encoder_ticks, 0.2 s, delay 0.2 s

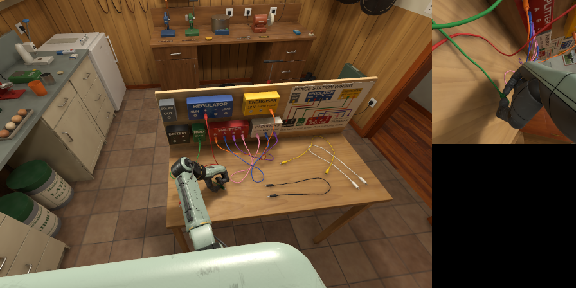R joints -103 22 76 -47 -97 41, 121 534 25, 36 -37 -86, 71 71 0, 0, tips 22 42 128, 24 69 130, 8 53 79, -13 50 70. Torso joints 729. Base. Head 83 48. Camera 39 79 847, 8 66 -74, 99 -12 0
879,2301,2911,1510,943,2511,0,22,42,128,24,69,130,8,53,79,-13,50,70,729,0,0,2048,2994,2595

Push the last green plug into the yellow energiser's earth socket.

904,2269,2999,1547,982,2381,0,23,46,127,25,66,129,8,53,79,-13,51,70,729,0,0,2048,2994,2595
